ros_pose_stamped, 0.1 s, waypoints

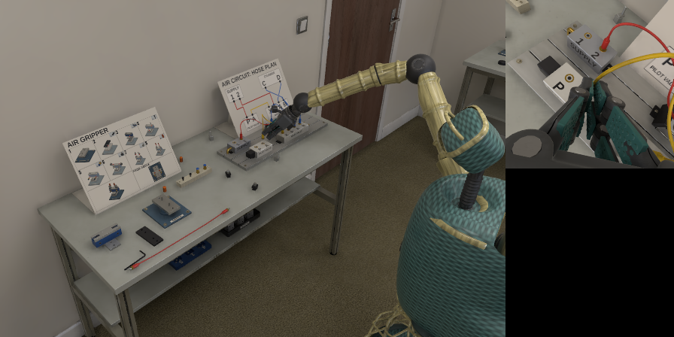R 937 -291 928, 62 20 -76, 31 -95 0, 5. Base. Camera -26 1299 2029, 45 -69 -57, -83 -55 0
pose: {position: {x: 0.9370, y: -0.2912, z: 0.9280}, orientation: {x: -0.927, y: -0.145, z: -0.341, w: 0.054}}
gripper: {position: 0.0047}
base: {forward: 0.0000, left: 0.0000, turn_left: 0.000}

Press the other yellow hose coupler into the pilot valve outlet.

pose: {position: {x: 0.9377, y: -0.2918, z: 0.9141}, orientation: {x: -0.927, y: -0.146, z: -0.342, w: 0.051}}
gripper: {position: 0.0000}
